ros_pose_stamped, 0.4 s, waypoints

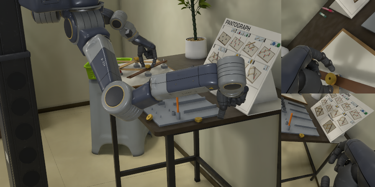R 359 -522 134, 6 30 -95, 70 67 26, 16, tips 18 25 107, 17 68 108, 6 43 74, -10 40 66, -22 39 60. L 519 267 68, 1 2 -100, -96 30 0, 11, tips 4 -28 125, 26 -65 125, 7 -45 70, -10 -42 62, -21 -41 56. Base. Camera -366 -1539 629, 40 86 -33, 90 -44 -6
right_pose: {position: {x: 0.3594, y: -0.5222, z: 0.1337}, orientation: {x: -0.378, y: -0.913, z: -0.153, w: 0.030}}
right_gripper: {position: 0.0157}
right_thumb: {thumb_x: 0.0176, thumb_y: 0.0250, thumb_z: 0.1067}
right_index: {index_x: 0.0173, index_y: 0.0683, index_z: 0.1083}
right_middle: {middle_x: 0.0057, middle_y: 0.0432, middle_z: 0.0743}
right_ring: {ring_x: -0.0098, ring_y: 0.0398, ring_z: 0.0656}
right_little: {little_x: -0.0217, little_y: 0.0386, little_z: 0.0600}
left_pose: {position: {x: 0.5185, y: 0.2670, z: 0.0678}, orientation: {x: -0.594, y: 0.805, z: 0.007, w: 0.010}}
left_gripper: {position: 0.0112}
left_thumb: {thumb_x: 0.0041, thumb_y: -0.0285, thumb_z: 0.1249}
left_index: {index_x: 0.0256, index_y: -0.0647, index_z: 0.1254}
left_middle: {middle_x: 0.0069, middle_y: -0.0446, middle_z: 0.0700}
left_ring: {ring_x: -0.0101, ring_y: -0.0420, ring_z: 0.0621}
left_little: {little_x: -0.0213, little_y: -0.0407, little_z: 0.0565}
base: {forward: 0.0000, left: 0.0000, turn_left: 0.000}

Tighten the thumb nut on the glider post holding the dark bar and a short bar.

right_pose: {position: {x: 0.3594, y: -0.5221, z: 0.1337}, orientation: {x: -0.378, y: -0.913, z: -0.153, w: 0.030}}
right_gripper: {position: 0.0162}
right_thumb: {thumb_x: 0.0176, thumb_y: 0.0249, thumb_z: 0.1067}
right_index: {index_x: 0.0173, index_y: 0.0683, index_z: 0.1082}
right_middle: {middle_x: 0.0057, middle_y: 0.0432, middle_z: 0.0744}
right_ring: {ring_x: -0.0099, ring_y: 0.0397, ring_z: 0.0649}
right_little: {little_x: -0.0212, little_y: 0.0393, little_z: 0.0596}
left_pose: {position: {x: 0.5186, y: 0.2669, z: 0.0678}, orientation: {x: -0.594, y: 0.805, z: 0.007, w: 0.010}}
left_gripper: {position: 0.0000}
left_thumb: {thumb_x: 0.0146, thumb_y: -0.0371, thumb_z: 0.1230}
left_index: {index_x: 0.0161, index_y: -0.0554, index_z: 0.1235}
left_middle: {middle_x: 0.0069, middle_y: -0.0446, middle_z: 0.0701}
left_ring: {ring_x: -0.0102, ring_y: -0.0420, ring_z: 0.0622}
left_little: {little_x: -0.0210, little_y: -0.0408, little_z: 0.0565}
